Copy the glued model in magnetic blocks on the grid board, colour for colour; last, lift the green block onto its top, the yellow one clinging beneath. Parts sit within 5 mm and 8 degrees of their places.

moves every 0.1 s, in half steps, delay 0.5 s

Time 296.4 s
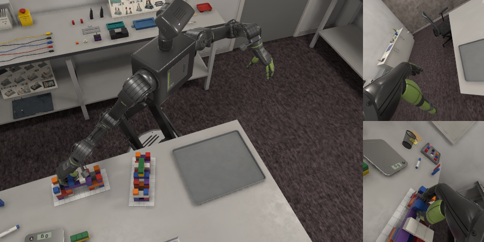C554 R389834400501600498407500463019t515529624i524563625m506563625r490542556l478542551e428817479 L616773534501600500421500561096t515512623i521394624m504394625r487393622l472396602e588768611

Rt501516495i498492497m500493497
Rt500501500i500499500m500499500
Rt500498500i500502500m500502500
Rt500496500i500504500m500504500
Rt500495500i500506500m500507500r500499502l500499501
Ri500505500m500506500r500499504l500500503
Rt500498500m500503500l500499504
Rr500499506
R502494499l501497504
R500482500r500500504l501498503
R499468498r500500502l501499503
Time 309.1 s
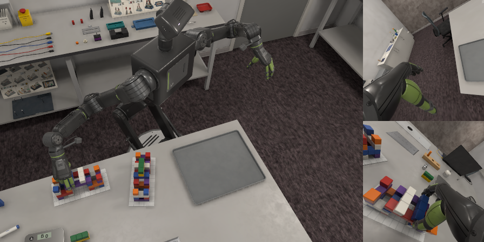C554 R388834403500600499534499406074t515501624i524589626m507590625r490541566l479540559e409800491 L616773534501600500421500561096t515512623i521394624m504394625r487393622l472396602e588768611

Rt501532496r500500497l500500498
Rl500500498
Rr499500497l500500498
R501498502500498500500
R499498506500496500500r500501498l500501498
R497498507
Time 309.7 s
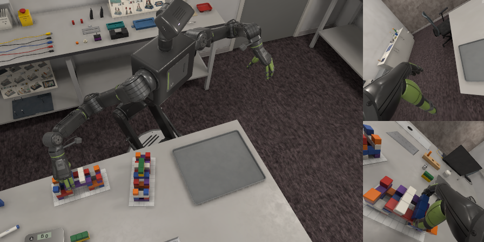C554 R388834403500600499534499406069t515505625i524589625m507589625r491540561l479540555e409800491 L616773534501600500421500561096t515512623i521394624m504394625r487393622l472396602e588768611

R499500503500498500500
Rr500501499l500501499
R502498499
hold
Rt500517499i500492500m500491499
Rt501500500i500500501m500499500
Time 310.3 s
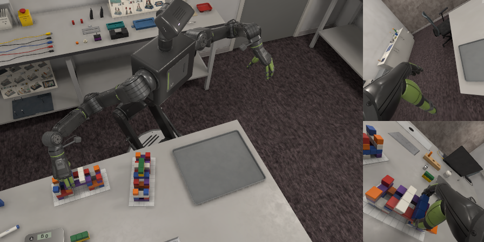C554 R388834404500600499536499407069t515505625i524589625m507589625r490541557l478541552e409799491 L616773534501600500421500561096t515512623i521394624m504394625r487393622l472396602e588768611

Rt500498500i500502500m500502500
Rt500497500i500504500m500504500
Rt500496500i500506499m500507500r500499502l500499501
Rt500496500i500505500m500505500l501497503
Rt500498500r500499506l501498505
Rr500499504l500499503
R502492499l500500502
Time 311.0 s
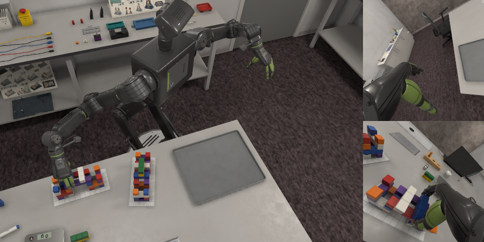C554 R388834404500600499536499407073t515502625i524590626m507590625r490542557l478542551e408799491 L616773534501600500421500561096t515512623i521394624m504394625r487393622l472396602e588768611

R502480499r500500502l500500502
R502468499
R500462500r500500502l500500502
R499466498r500500502l500500502
R501482497
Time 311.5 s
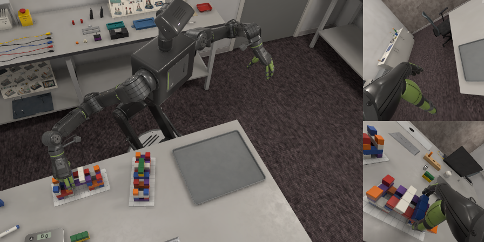C554 R388834404500600499536499407084t515498625i524596626m507596625r491540562l479539555e408799491 L616773534501600500421500561096t515512623i521394624m504394625r487393622l472396602e588768611

Rr499500502l501500501
hold
hold
R504492491t500511500i500489500m500488500
R508486479
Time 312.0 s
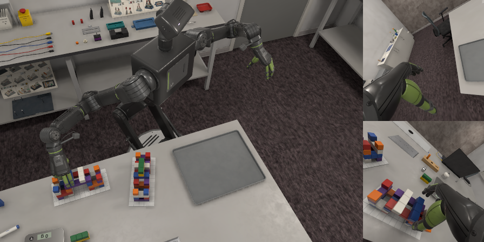C554 R388827404500600499536499407083t515498625i524596626m507596625r491540564l478539558e406796491 L616773534501600500421500561096t515512623i521394624m504394625r487393622l472396602e588768611

R513486464t500510500i500490500m500488500
R516494450t500510500i500489500m500488500
R520498434t500510500i500489500m500489500e494506445
R523498423t500509500i500494500m500495500
R525498419500502500500t500502500i500495500m500497500
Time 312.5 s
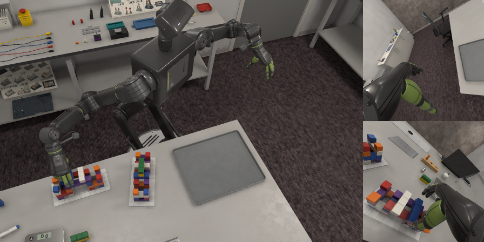C554 R388825403500600499536499407071t515504625i524589626m507589625r490540566l479539559e406796491 L616773534501600500421500561096t515512623i521394624m504394625r487393622l472396602e588768611

R526500420t500503500
R527506422t500504499i500496499m499496499r500500499
R525514423t500503500i500499500m499500500r501500500
R525526426t500501500i500501500m500501500
R523534427
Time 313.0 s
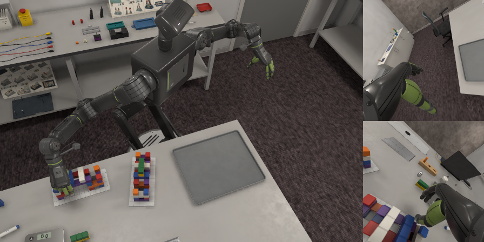C554 R393824386501600499536499407042t515518625i524575626m507574625r490540566l479539559e403796478 L616773534501600500421500561096t515512623i521394624m504394625r487393622l472396602e588768611

R522538430498502501500
R524540431r499500500
R523540434
R521540438
R519538446
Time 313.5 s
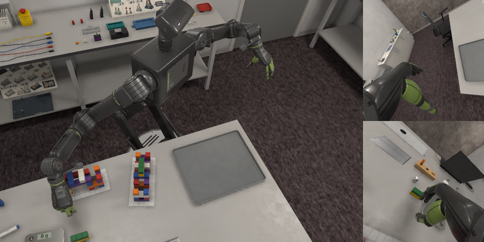C554 R399828366501600500535499406037t515521625i524573625m506573625r491540566l479539559e403796460 L616773534501600500421500561096t515512623i521394624m504394625r487393622l472396602e588768611

R516532457
R511526472
R505520485
R502512496
R502502499
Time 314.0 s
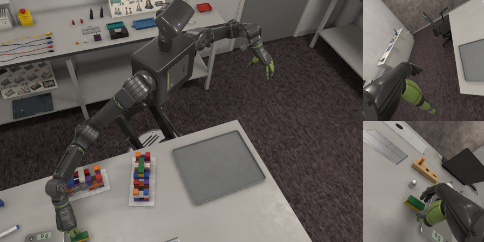C554 R405840348501600499535499406037t515521625i524573625m506573625r490540566l479539559e409796444 L616773534501600500421500561096t515512623i521394624m504394625r487393622l472396602e588768611

hold
hold
hold
hold
R501498502
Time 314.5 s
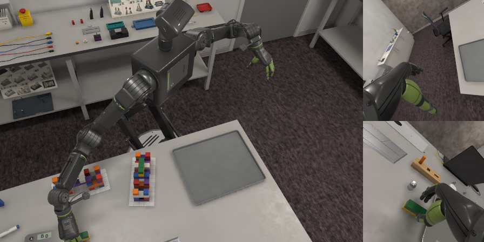C554 R407846342501600499534499406037t515521625i524573625m506573625r490540566l479539559e413796437 L616773534501600500421500561096t515512623i521394624m504394625r487393622l472396602e588768611

R502498503
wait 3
R500518500
R500536500500502500500
R503538501
R503528501
R501516502
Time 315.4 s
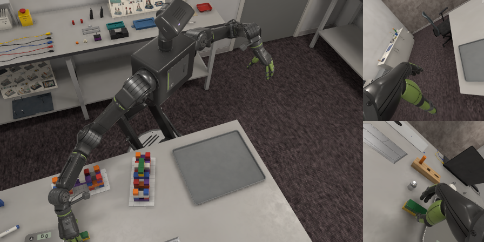C554 R407846342501600499534499406037t515521625i524573625m506573625r490540566l479539559e413796437 L616773534501600500421500561096t515512623i521394624m504394625r487393622l472396602e588768611

hold
hold
hold
Rt500505500i500495500m500495500
hold
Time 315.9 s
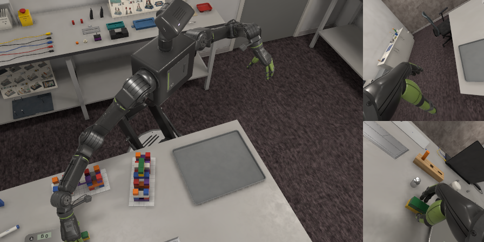C554 R407854342501600499534499406037t515521625i524573625m506573625r490540566l479539559e415798436 L616773534501600500421500561096t515512623i521394624m504394625r487393622l472396602e588768611

Rt500505500i500495500m500495500
Rt500505500i500495500m500495500
Rt500505500i500495500m500495500
Rt500505500i500494500m500495500
Rt500506498i499497499m500498499
Rt501518494i498492497m499493496r500501498l500500498
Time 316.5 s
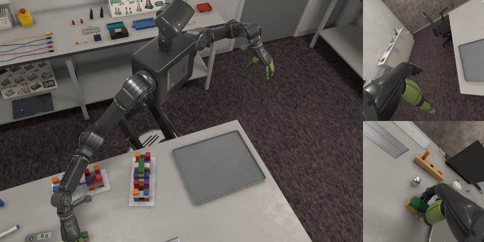C554 R407854342501600499534499406029t515525625i524569625m506569625r490540566l479539559e415798436 L616773534501600500421500561096t515512623i521394624m504394625r487393622l472396602e588768611

Rt503529489i498487495m499488494r500500497
Rt503530488i498485495m499486494r500500497l501500497
R500490500i498484495m500485494r500500497
R500478500r500500497l501501498
R502464499r500500497l500500498
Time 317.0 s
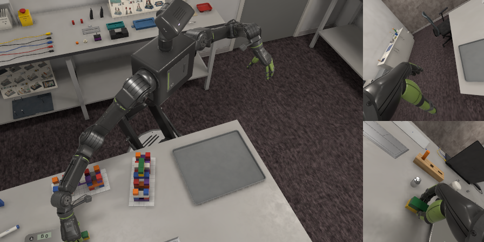C554 R407854342501600499534499406022t515528625i524565626m506565625r490540566l479539559e415798436 L616773534501600500421500561096t515512623i521394624m504394625r487393622l472396602e588768611

R503456501r500500497l500500498
R501450509
R496442521r500501497l500501498
R494442539
R491446557
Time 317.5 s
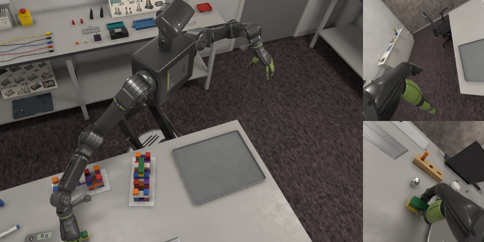C554 R407852342501600499533499406019t515530624i524564625m507564625r490540562l479540556e415797437 L616773534501600500421500561096t515512623i521394624m504394625r487393622l472396602e588768611

R487450571r500501499l500501499
R487452574
R486452577
R488452576t504529488r500501499
R487454574
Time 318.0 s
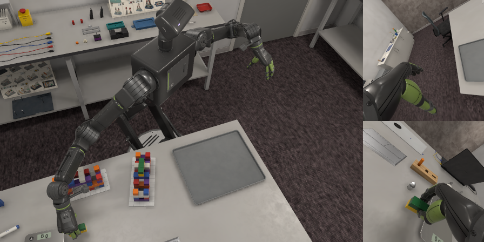C554 R406837348500600499534499406019t515530624i524564625m507564625r490541557l478541552e410796442 L616773534501600500421500561096t515512623i521394624m504394625r487393622l472396602e588768611

R487456574
R486460577
R486464579
R485468582
R486472584
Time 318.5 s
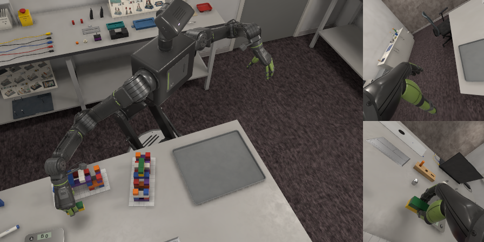C554 R402826366500600498533498406019t515530624i524564625m507564625r490542557l478541551e404796460 L616773534501600500421500561096t515512623i521394624m504394625r487393622l472396602e588768611

R487480581
R488486576e514502557
R488494561e523518537
R491504543e525524522
R497510525e517516513
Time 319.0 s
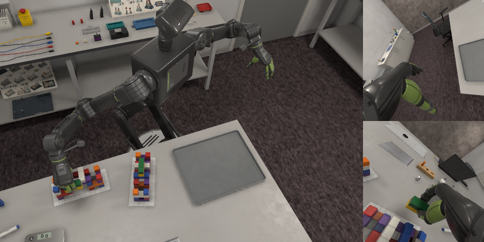C554 R397815390500600498534498406019t516530624i524564626m507564625r490542556l478541551e402795478 L616773534501600500421500561096t515512623i521394624m504394625r487393622l472396602e588768611

hold
hold
hold
hold
hold
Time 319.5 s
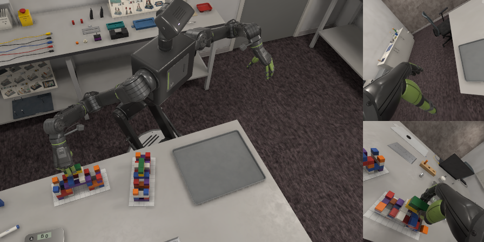C554 R394814407500600498534498406019t516530624i524564626m507564625r490542556l478541551e407798491 L616773534501600500421500561096t515512623i521394624m504394625r487393622l472396602e588768611

R501500497
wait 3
R502516496497498499500
R502530496494496499500
R503532498496498498500
R503524498
R502516499
